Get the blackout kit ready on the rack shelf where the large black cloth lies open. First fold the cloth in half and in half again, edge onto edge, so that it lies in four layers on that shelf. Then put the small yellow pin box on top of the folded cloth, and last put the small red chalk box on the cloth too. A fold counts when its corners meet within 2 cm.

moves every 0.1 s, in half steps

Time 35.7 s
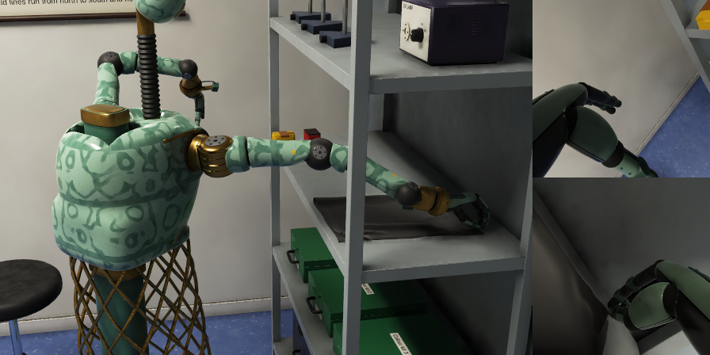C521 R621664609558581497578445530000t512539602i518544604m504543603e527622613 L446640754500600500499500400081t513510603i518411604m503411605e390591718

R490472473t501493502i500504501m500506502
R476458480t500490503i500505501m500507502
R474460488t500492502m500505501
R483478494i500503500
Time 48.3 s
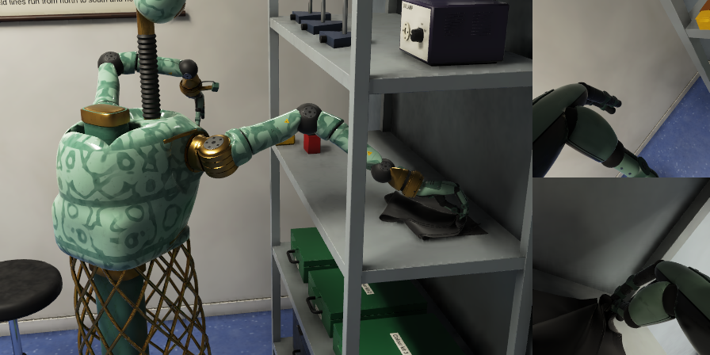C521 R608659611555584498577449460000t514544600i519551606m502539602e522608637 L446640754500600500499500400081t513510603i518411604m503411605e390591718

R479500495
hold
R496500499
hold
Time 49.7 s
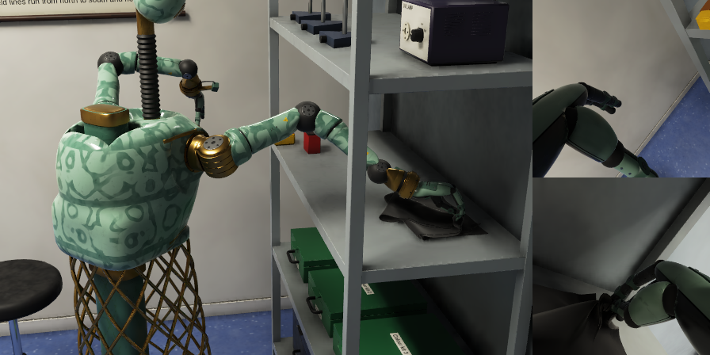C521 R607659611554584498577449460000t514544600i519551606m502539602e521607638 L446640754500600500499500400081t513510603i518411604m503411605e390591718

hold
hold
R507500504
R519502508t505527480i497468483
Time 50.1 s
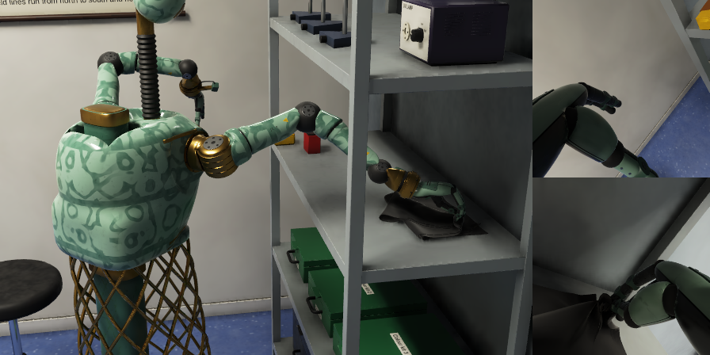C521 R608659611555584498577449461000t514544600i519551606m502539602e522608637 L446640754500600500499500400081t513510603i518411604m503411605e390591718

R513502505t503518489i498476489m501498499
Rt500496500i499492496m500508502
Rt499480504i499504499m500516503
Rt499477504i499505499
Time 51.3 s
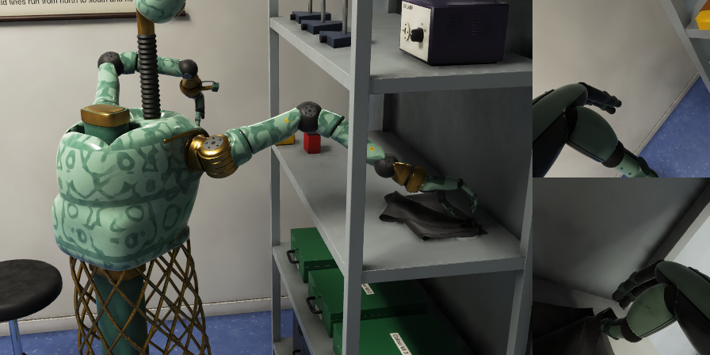C521 R610654612554584498577449460026t513520605i517559605m503558605e521605636 L446640754500600500499500400081t513510603i518411604m503411605e390591718

R445472525496488509500
R447486525495480515500
R454498525494474519500
R456504525493472521500
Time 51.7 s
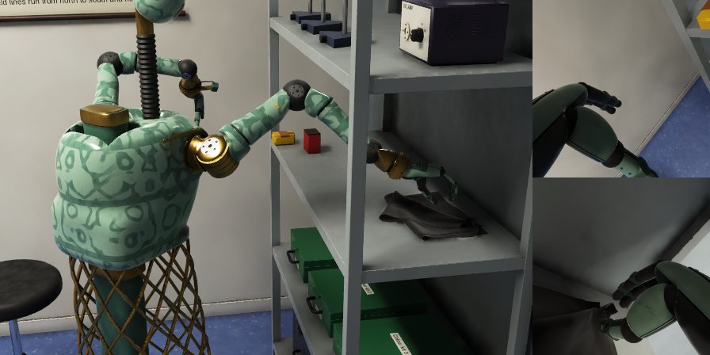C521 R599651618546589502586456473027t513520604i517559605m503559605e515593634 L446640754500600500499500400081t513510603i518411604m503411605e390591718

R456506523493472523500
R456504525493472523500
R453502527493472521500
R453502527493472521500
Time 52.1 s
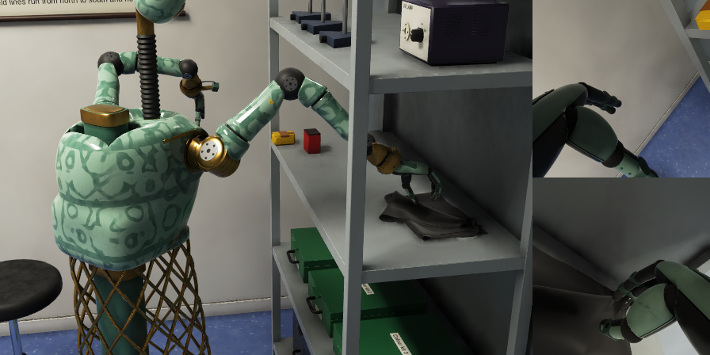C521 R589652623531595504595470494027t513520604i517559605m503559605e510584625 L446640754500600500499500400081t513510603i518411604m503411605e390591718

R456502525493472521500
R456502525493472521500
R456502525493472521500
R458504525493472521500
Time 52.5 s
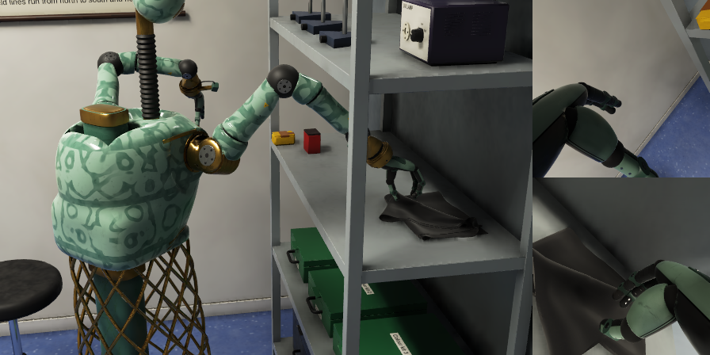C521 R580653629514599503598485515027t513520604i517559605m503559605e507581612 L446640754500600500499500400081t513510603i518411604m503411605e390591718

R458502524493472521500e501508457
R458502524493474521500e500504484
R472500516497482514500e502502498
R489498506e504502501
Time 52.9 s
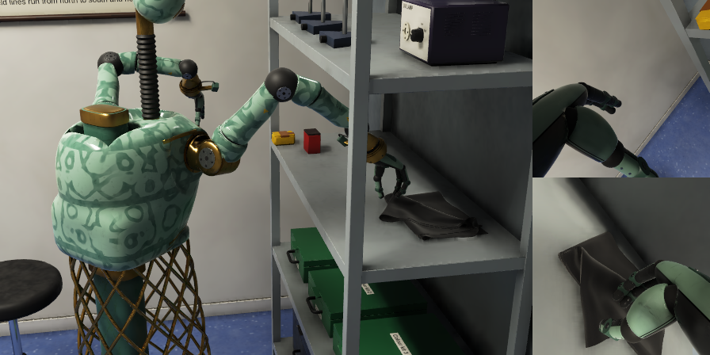C521 R572653633501600500595499533027t513520604i517559605m503559605e506581606 L446640754500600500499500400081t513510603i518411604m503411605e390591718

hold
hold
R497500497
hold
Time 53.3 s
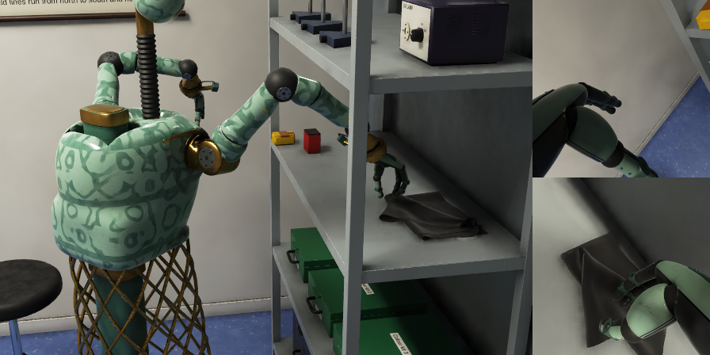C521 R572653633500600500594500533027t513520604i517559605m503559605e506581606 L446640754500600500499500400081t513510603i518411604m503411605e390590718

R495514493t500501500i500499500
R496538483
R496552479498500500500m500499500
R496554481
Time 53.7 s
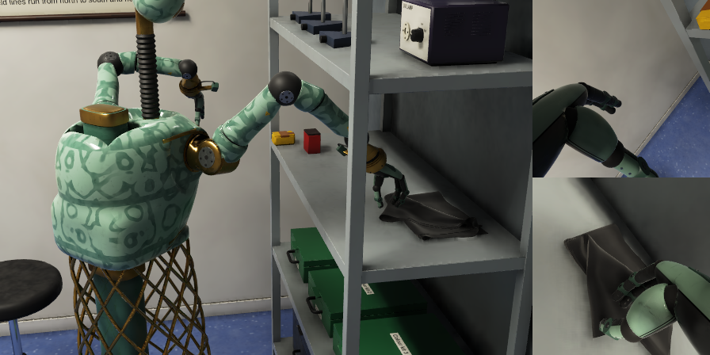C521 R572660630500600500594500533025t513520604i517558605m503558605e509584605 L446640754500600500499500400081t513510603i518411604m503411605e390590718

R497542487
R495524495
R496510499t500505499i500496499m500498499
R500508500t501515496i500490497m500495498
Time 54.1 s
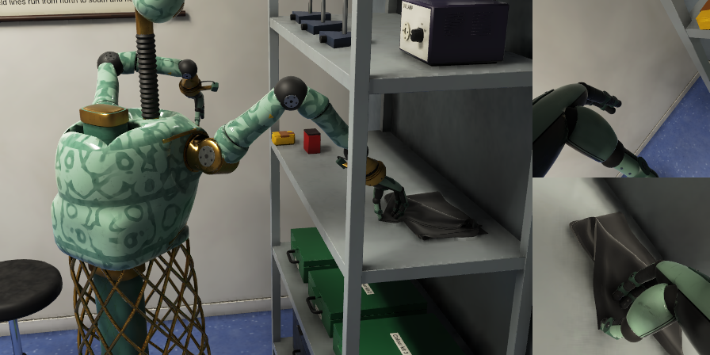C521 R571666629501600500594499533023t512522604i517557605m503557605e511586606 L446640754500600500499500400081t513510603i518411604m503411605e390590718

R504508501t503526490i500483494m500491497
R506506501t505535482i499477490m501488496
R504502501t504528484i499481491m501489496
R502502500i498482491
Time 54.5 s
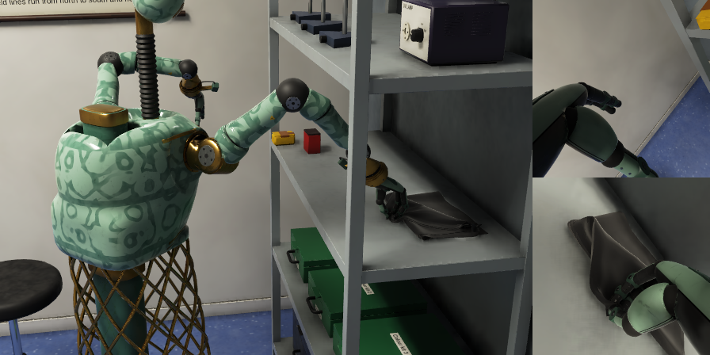C521 R573667629500600500594500533000t514537600i519547602m504548602e512587606 L446641754500600500499500400081t513510603i518411604m503411605e390591718

R502502500t504526484i498481491m500492497
R502502500t504526483i498479490m500491497
R504502501t504527482m500490496
R506502501t505528482i499478489m500490496
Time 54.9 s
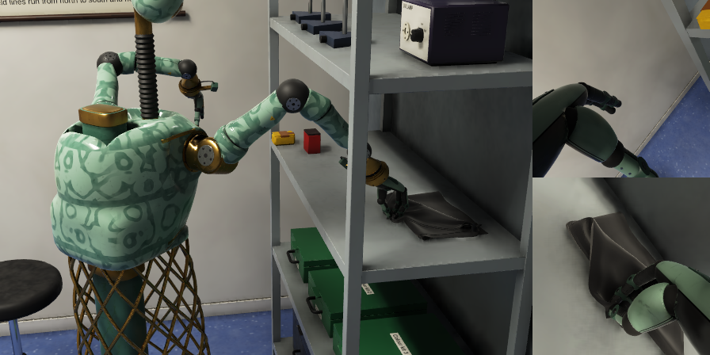C521 R573666630500600500594500533000t513537601i518547603m504547603e513588606 L446640754500600500499500400081t513510603i518411604m503411605e390591718

Rt505529481i499478488m500490495
Ri499477488m500489495
R502490502500498500500
R508468508500496498500t505530480
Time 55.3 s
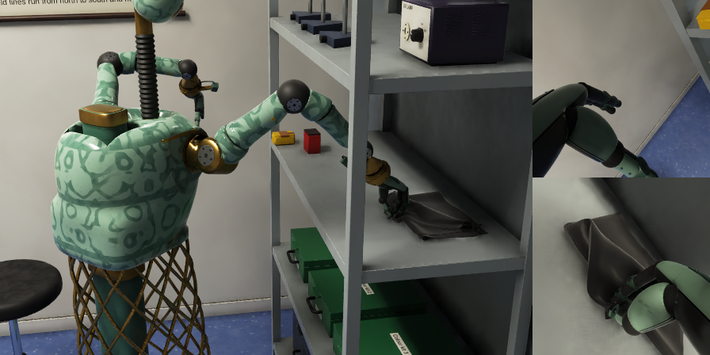C521 R574666630500600500594500534000t514537601i517546604m505546603e513588606 L446641754500600500499500400081t513510603i518411604m503411605e390591718

R508462510501496496500t505531480i499477487m499489495
R501476504
Ri499476486m499488494
Rt505531479
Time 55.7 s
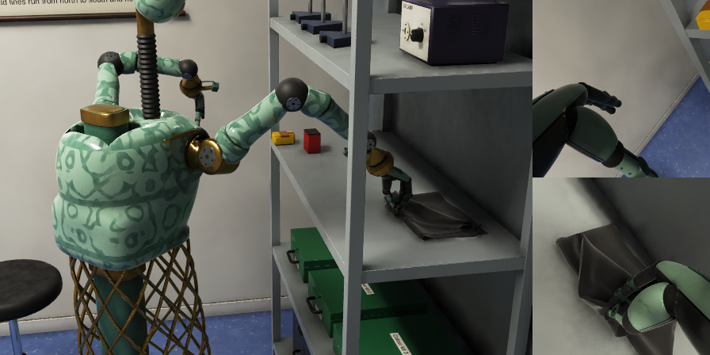C521 R576661631502600500594498535000t513537602i517546604m504546604e511587605 L446640754500600500499500400081t513510603i518411604m503411605e390590718

hold
hold
R511482517501492494500
R532456540501482486500
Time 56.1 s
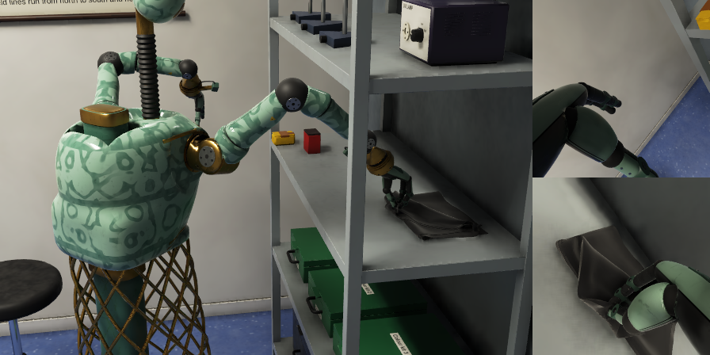C521 R577659633503600500593497537000t513537602i517546604m504546604e512587605 L446640754500600500499500400081t513510603i518411604m503411605e390590718

R547450555502474480500
R553460565503470478500
R557480568503470478500
R557502566503472476500
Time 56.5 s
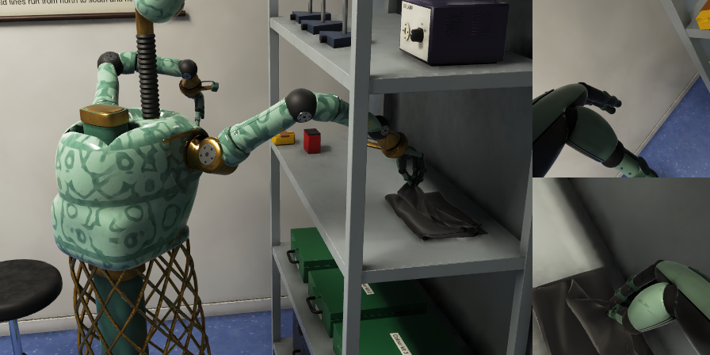C521 R590651647517598503581484556000t513537602i517546604m504545604e518594607 L446640754500600500499500400081t513510603i518411604m503411605e390590718

R555522559503474476500
R548536552504476480500t505532479
R530532529503484486500
R510516508
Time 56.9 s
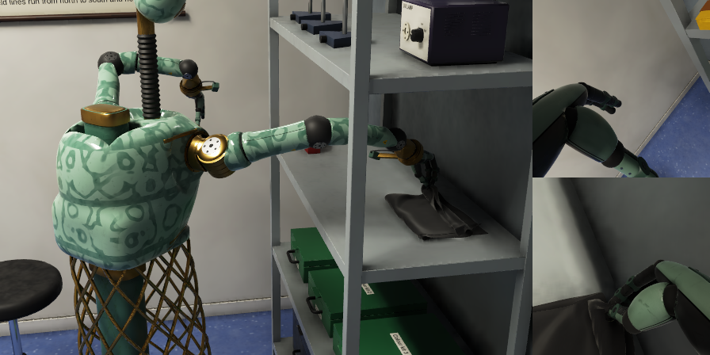C521 R601658658528596508568474568000t513537602i517546604m504545604e526610613 L447640754500600500499500400081t513510603i518411604m503411605e390590718

R496500501503498497500m500488494
Ri499475486
R492498498
Ri498474485
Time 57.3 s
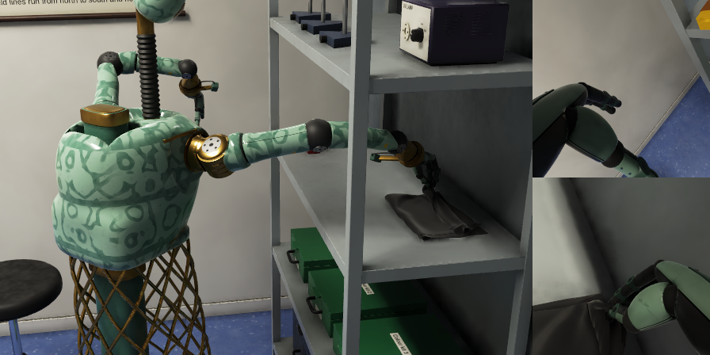C521 R601658658530595510567472569000t513537602i517546604m503545604e526611613 L446640754500600500499500400081t513510603i518411604m503411605e390590718

Rt505532478m501488493
hold
R502502502503504495500t505533478
R511508505506508491500m502489494
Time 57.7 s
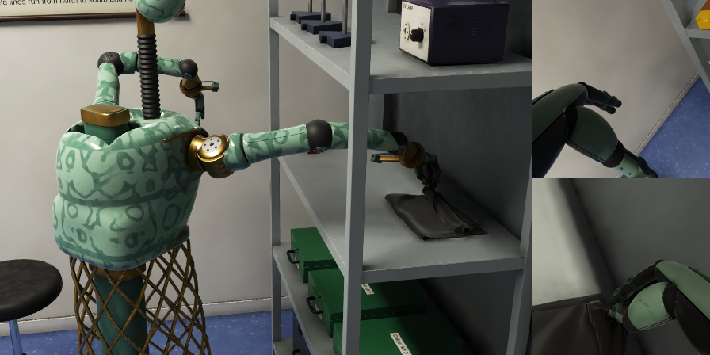C521 R602659659531595510567470568000t514538602i518546605m502543603e526612613 L446640754500600500499500400081t513510603i518411604m503411605e390590718

R509506504504506493500t504526484i498480489m502494496
Rt501506497i499494497m501503500
R494498501500500498500t499488502i499508501m501512502
Rt499484503i500510501m500513502
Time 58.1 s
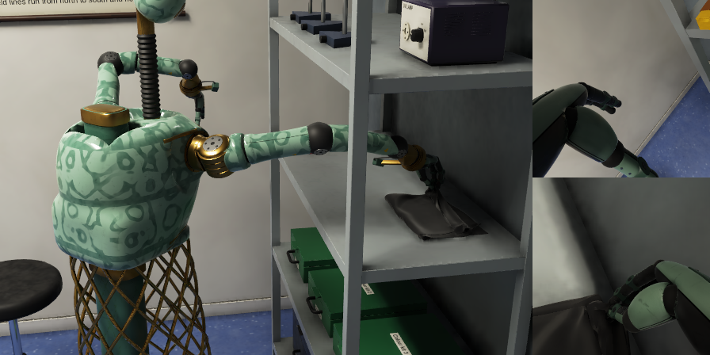C521 R605660660534593511568467566000t513536602i518548605m503547604e527614614 L446640754500600500499500400081t513510603i518411604m503411605e390590718

Rt499482502i500511500m500512501
Rt500491501i500506500m500505500
Rt500497500i500502500m500501500
R494496499t500499500i500502500m500501500
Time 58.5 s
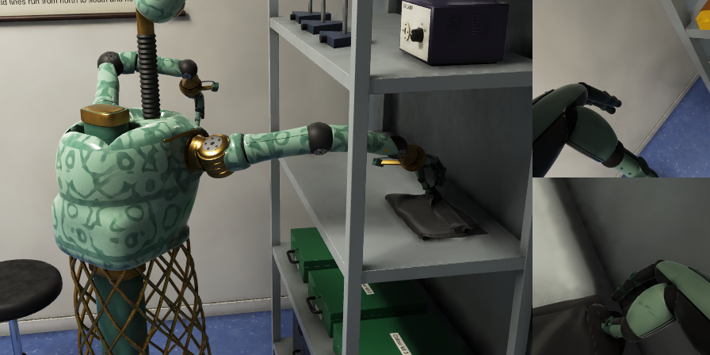C521 R605660660534593511568467566024t513521605i518557605m503557605e527614614 L446640754500600500499500400081t513510603i518411604m503411605e390590718

R499486504t500499500
R502474509
R494464490
R483458468
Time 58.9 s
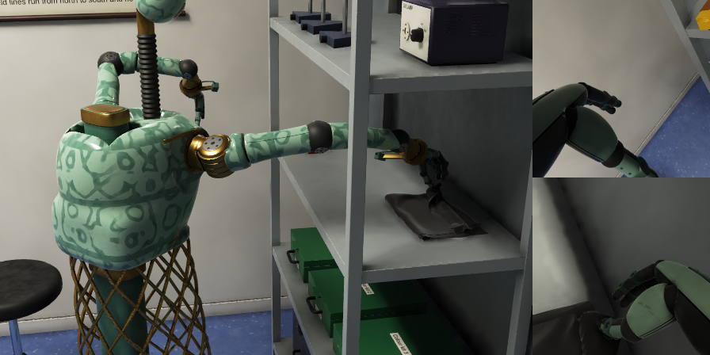C521 R606655660534593511568467566026t513520604i518559605m503558605e526612615 L446641754500600500499500400081t513510603i518411604m503411605e390590718

R481470467
hold
hold
R494500501
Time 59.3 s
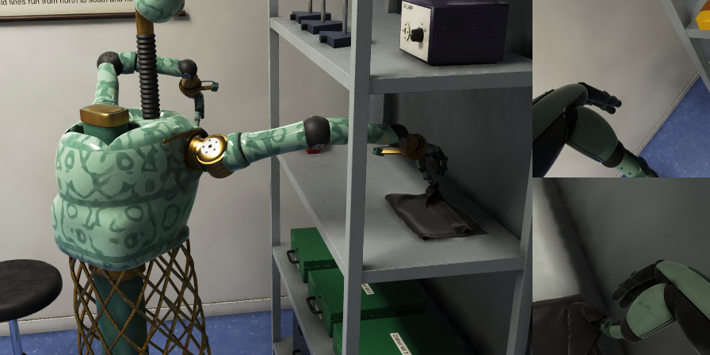C521 R604651656535593511568467565026t513520604i518559605m503558605e525609611 L446640754500600500499500400081t513510603i518411604m503411605e390590718

hold
hold
hold
hold
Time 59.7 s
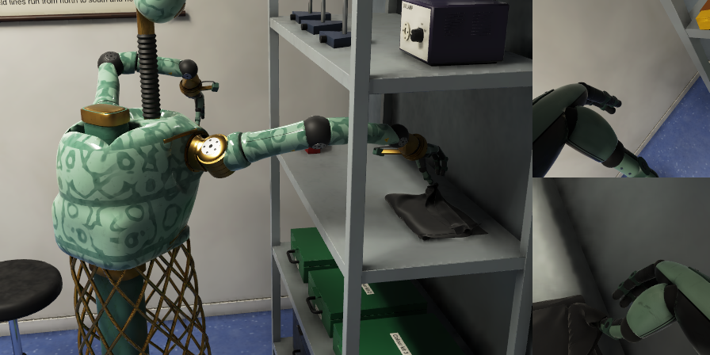C521 R604651656534593511568467566026t513520604i518559605m503558605e525609611 L446640754500600500499500400081t513510603i518411604m503411605e390590718

R492498498
R490498498
hold
R492498498
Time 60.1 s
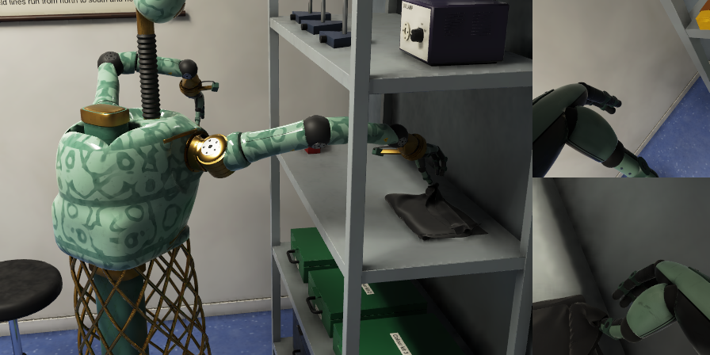C521 R604651656534593511568467565026t513520604i518559605m503558605e525609610 L446640754500600500499500400081t513510603i518411604m503411605e390590718

hold
hold
R477500491506506493500t500505500i500496500m500495500
R458506485513512488500
R447508478517516489500t500505500i500496500m500495500
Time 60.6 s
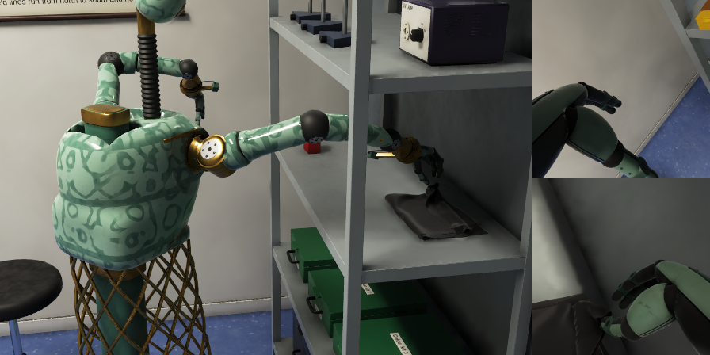C521 R600652654539591514569461561020t513523605i518556605m503555605e522603607 L446640754500600500499500400081t513510603i518411604m503411605e390590718

R447512470517520487500t500504500i500496500m500495500e474438527
R456518466515520487500t500504500i500496500m500495500e481456539
R479530475508514490500t500504500i500496500m500495500e502496529
R502540492503508497500t500504500i500496500m500496500
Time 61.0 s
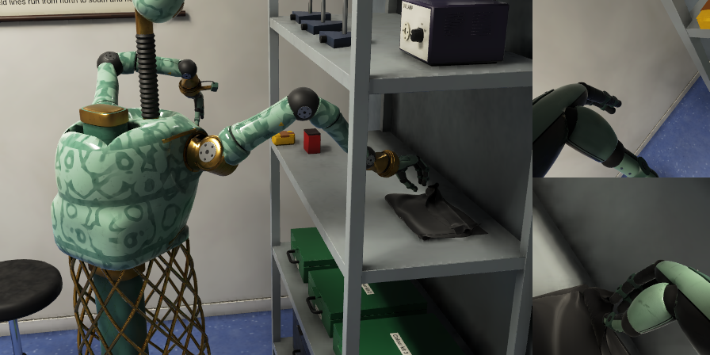C521 R592655649550585518571448547010t513528605i518552605m503549605e518594611 L446640754500600500499500400081t513510603i518411604m503411605e390590718

R517536506t500504500i500496500
R523522517t500501500i500499500m500499500
R523508526t500509497i500495498m500497499
R524500530t500501500i500498500m500499500
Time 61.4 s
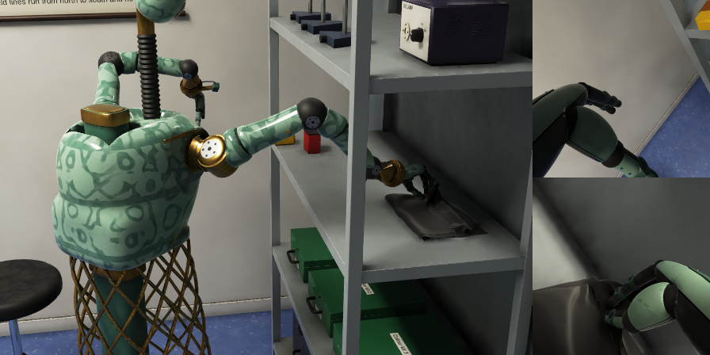C521 R598661652550585518573448546003t513532604i518548605m503547605e522600615 L447640754500600500499500400081t513510603i518411604m503411605e390590718

R526498532t500507498i500496499m500498499
R526498532498500498500t501512495i499493497m500496498
R526498530t500498501i500500501m500501501
R526498530t500495502m500502501
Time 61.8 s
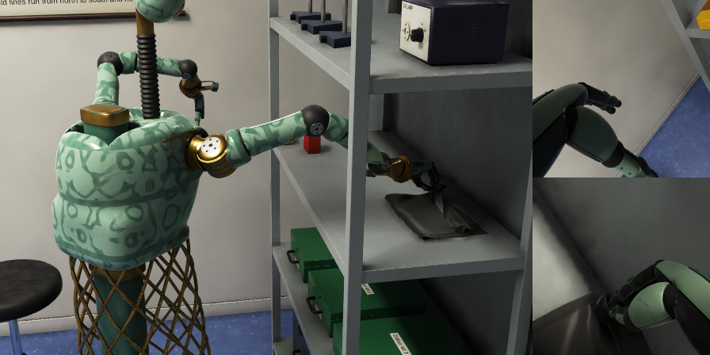C521 R605662660550585517572448546000t513537603i518546604m503544604e525606621 L446640754500600500499500400081t513510603i518411604m503411605e390590718

R526498532
R525494528t500497501i500501500
R515486518m500501500
R503474503t500498500m500502500
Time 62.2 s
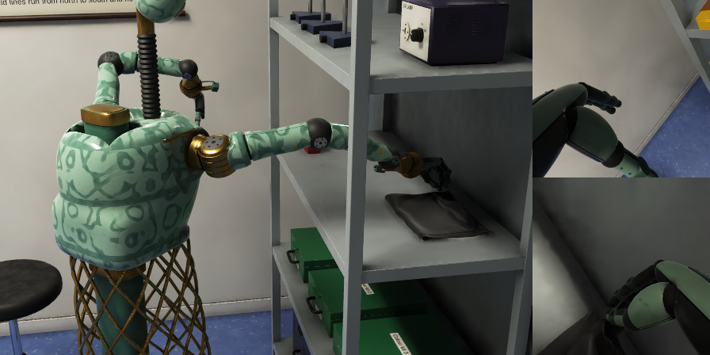C521 R611661666550585517572449546002t513532605i518547605m503547605e526614625 L446640754500600500499500400081t513510603i518411604m503411605e390590718

R488458487i500501500
R478452477m500501500
R482468482
R489488494
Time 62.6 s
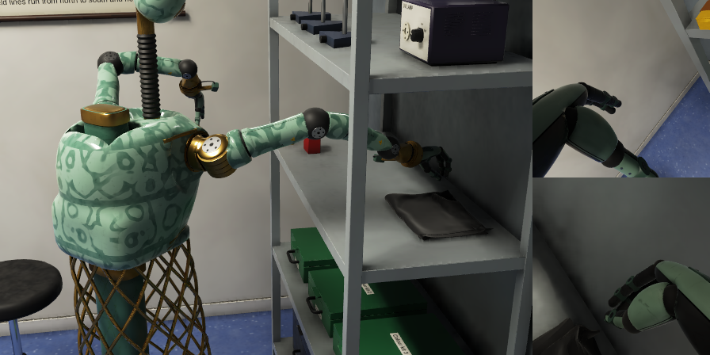C521 R609653662550585517572448546004t513531605i518548605m503548605e525607621 L446640754500600500499500400081t513510603i518411604m503411605e390590718

hold
hold
hold
hold
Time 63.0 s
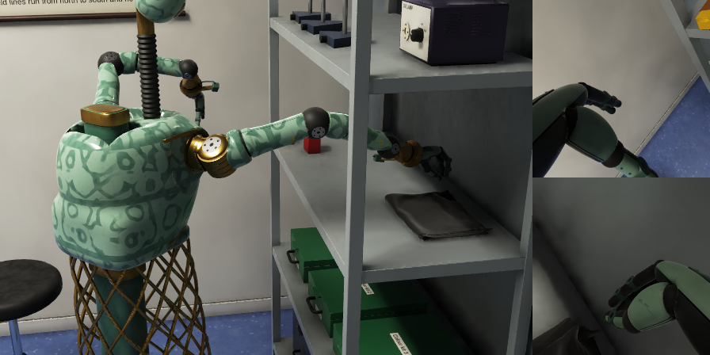C521 R609653663550585517572448546005t513531605i518548605m503548605e525607621 L446641754500600500499500400081t513510603i518411604m503411605e390590718

hold
hold
hold
hold
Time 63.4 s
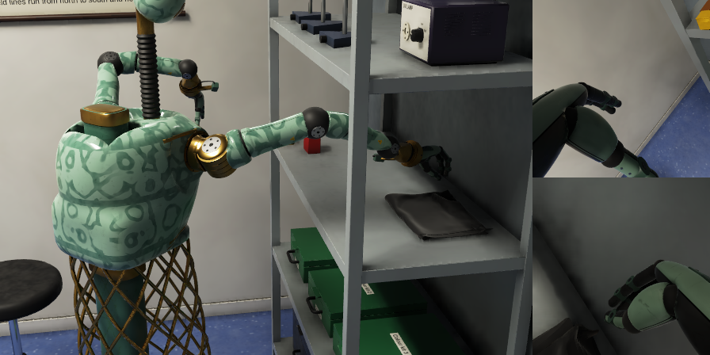C521 R609653663550585517572448546005t513531605i518548605m503548605e525607621 L446640754500600500499500400081t513510603i518411604m503411605e390590718

R478506469502500498500t500502500i500499500
R463514437503500495500t500501500
R465522435t501505499i500497499m500498500
R477528454501500496500t500501500i500499500
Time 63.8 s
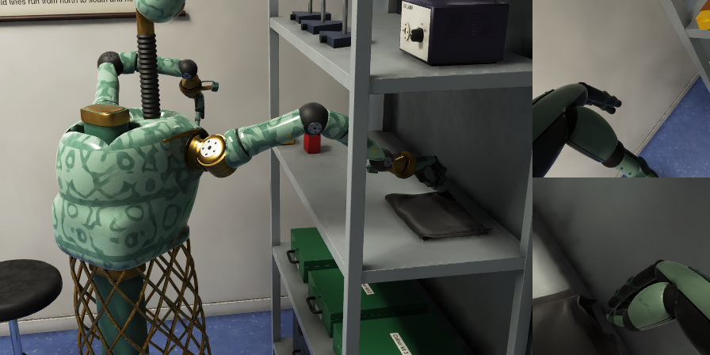C521 R604656652553583518570445545001t513533604i518546605m503547605e523602614 L446640754500600500499500400081t513510603i518411604m503411605e390590718

R496534483m500499500
R508534508t500498500
R517522524
R520508529
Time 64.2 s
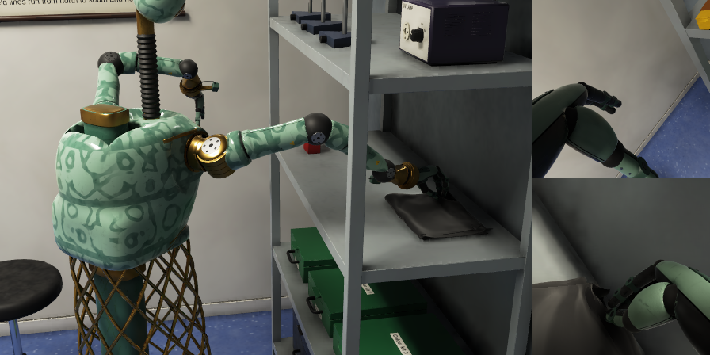C521 R607663654553583518570445545002t513532604i518546605m503547605e525608616 L446641754500600500499500400081t513510603i518411604m503411605e390591718

R520498531
R515496532
R508496537
R504496540
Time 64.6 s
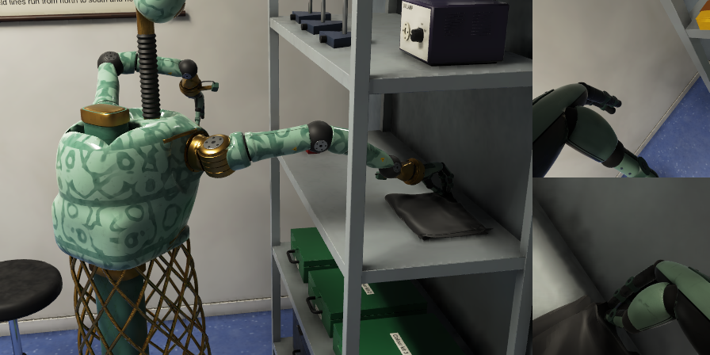C521 R611663662553583519570445545002t513532604i518546605m503547605e527615622 L446640754500600500499500400081t513510603i518411604m503411605e390590718

R499496543
R497494540i500501500
R491480523
R485466503t500499500m500501500
